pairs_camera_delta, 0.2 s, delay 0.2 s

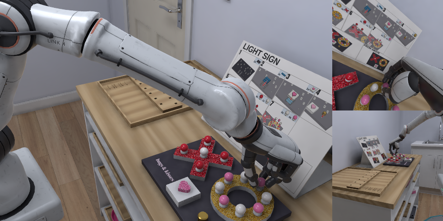R 235 170 790, 0 84 54, 95 -17 26, 12, tips 21 50 176, 34 82 177, 8 83 177, -15 61 79, -31 59 72. Base. Camera 639, 0 -84 -54

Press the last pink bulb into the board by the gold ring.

position x=+0 y=+3 z=+2 rotation rx=+0.1 ry=-0.1 rz=+0.1 grip=-12 thumb thumb_x=+3 thumb_y=+27 thumb_z=-10 index index_x=-3 index_y=-12 index_z=-5 middle middle_x=-1 middle_y=-13 middle_z=-7 ring ring_x=+0 ring_y=+0 ring_z=+0 little little_x=+1 little_y=+0 little_z=+0 | base forward=+0 left=+0 turn_left=+0.0
